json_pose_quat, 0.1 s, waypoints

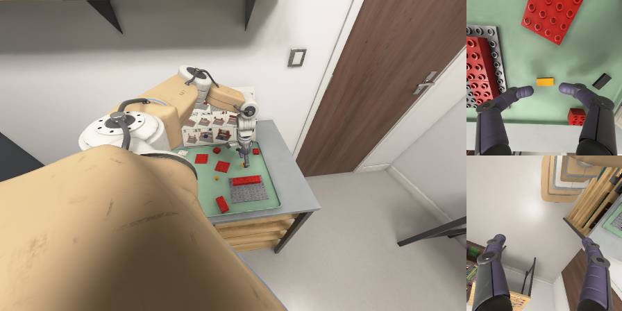R 283 -200 420, 0 0 -100, 0 100 0, 126, tips 0 -74 146, 0 74 147. L 378 481 32, 0 0 -100, 33 94 0, 38, tips 0 31 134, 0 -24 129. Base. Head 58 46. Camera 61 70 613, 37 59 -72, 84 -54 0
{"right": {"position": [0.283, -0.200, 0.420], "rotation": [0.001, 0.000, -1.000, 0.000], "gripper": 0.126, "thumb": [0.000, -0.074, 0.146], "index": [0.000, 0.074, 0.147]}, "left": {"position": [0.378, 0.481, 0.032], "rotation": [0.001, 0.167, 0.986, 0.001], "gripper": 0.038, "thumb": [0.000, 0.031, 0.134], "index": [0.000, -0.024, 0.129]}, "base": [0.000, 0.000, 0.000], "head": [1.006, 0.800]}

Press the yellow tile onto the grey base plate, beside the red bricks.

{"right": {"position": [0.282, -0.200, 0.420]}, "left": {"position": [0.379, 0.480, 0.031], "gripper": 0.040, "thumb": [0.000, 0.029, 0.130], "index": [0.000, -0.026, 0.131]}}
